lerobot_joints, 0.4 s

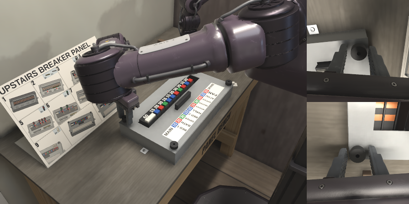R joints 86 42 -115 93 -62 -5 -45, 469 -220 906, -1 0 -100, -10 99 0, 36. L joints 73 41 -97 91 -72 -13 37, 470 197 906, 0 0 -100, 98 -20 0, 36. Torso joints 852. Base. Camera -24 693 1572, 45 -61 -65, -81 -59 -1
{"right_j1.pos": 85.5, "right_j2.pos": 41.9, "right_j3.pos": -115.1, "right_j4.pos": 93.0, "right_j5.pos": -62.3, "right_j6.pos": -4.8, "right_j7.pos": -45.3, "right_grip.pos": 33, "left_j1.pos": 72.9, "left_j2.pos": 41.5, "left_j3.pos": -96.9, "left_j4.pos": 90.7, "left_j5.pos": -71.7, "left_j6.pos": -13.3, "left_j7.pos": 36.6, "left_grip.pos": 33, "t1.pos": 852.4, "forward.pos": 0.0, "left.pos": 0.0, "turn_left.pos": 0.0}

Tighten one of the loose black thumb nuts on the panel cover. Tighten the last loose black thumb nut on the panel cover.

{"right_j1.pos": 91.6, "right_j2.pos": 39.5, "right_j3.pos": -124.0, "right_j4.pos": 94.3, "right_j5.pos": -57.2, "right_j6.pos": -1.3, "right_j7.pos": -97.2, "right_grip.pos": 33, "left_j1.pos": 69.7, "left_j2.pos": 41.6, "left_j3.pos": -92.0, "left_j4.pos": 90.1, "left_j5.pos": -74.4, "left_j6.pos": -15.4, "left_j7.pos": 90.2, "left_grip.pos": 33, "t1.pos": 851.4, "forward.pos": 0.0, "left.pos": 0.0, "turn_left.pos": 0.0}
